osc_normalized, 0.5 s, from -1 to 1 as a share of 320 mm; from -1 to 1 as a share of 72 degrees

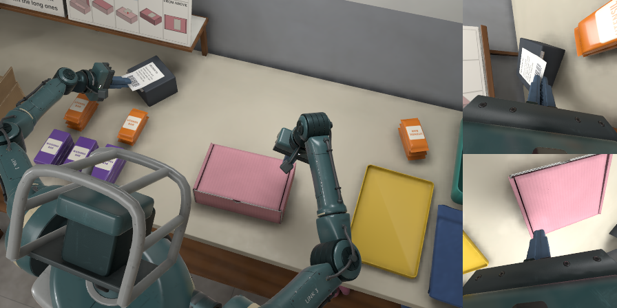R 564 -44 153, 3 28 -96, -27 93 26, 0. L 591 543 85, 76 -30 -57, -53 21 -82, 3. Base. Camera -124 -363 1305, 45 33 -83, 55 -83 -3

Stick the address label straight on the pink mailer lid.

[0.000, 0.000, 0.000, 0.000, 0.000, 0.000, 1.00, -0.010, 0.002, 0.119, 0.000, 0.000, 0.000, 1.00, 0.001, 0.000, -0.001]
